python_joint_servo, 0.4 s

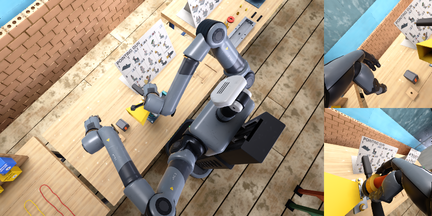R joints 139 26 -96 117 112 -87 150, 392 92 321, 0 1 -100, 72 -69 0, 50, tips 16 12 124, 26 79 125, 6 79 125, -13 40 59. L joints 32 135 -31 128 131 -36 -5, 471 369 334, 0 -1 -100, -94 34 0, 53, tips 16 -12 124, 27 -81 125, 6 -81 125, -13 -40 66. Torso joints 620. Base. Camera 111 330 1302, 18 -23 -96, -78 -63 0
right.servo_j([2.428, 0.457, -1.673, 2.039, 1.953, -1.521, 2.624])
right.gripper.move(0.050)
right.move_thumb(0.016, 0.012, 0.124)
right.move_index(0.026, 0.079, 0.125)
right.move_middle(0.006, 0.079, 0.125)
right.move_ring(-0.013, 0.040, 0.059)
left.servo_j([0.550, 2.359, -0.543, 2.242, 2.285, -0.620, -0.081])
left.gripper.move(0.053)
left.move_thumb(0.016, -0.012, 0.124)
left.move_index(0.027, -0.081, 0.125)
left.move_middle(0.006, -0.081, 0.125)
left.move_ring(-0.013, -0.040, 0.066)
torso.move(0.620)
base.move(0.000, 0.000, 0.000)

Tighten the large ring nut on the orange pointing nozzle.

right.servo_j([2.432, 0.357, -1.684, 1.856, 2.163, -1.636, 2.832])
right.gripper.move(0.051)
right.move_thumb(0.016, 0.011, 0.124)
right.move_index(0.026, 0.080, 0.124)
right.move_middle(0.006, 0.080, 0.125)
right.move_ring(-0.013, 0.040, 0.060)
left.servo_j([0.552, 2.359, -0.545, 2.243, 2.286, -0.620, -0.082])
left.move_thumb(0.016, -0.011, 0.124)
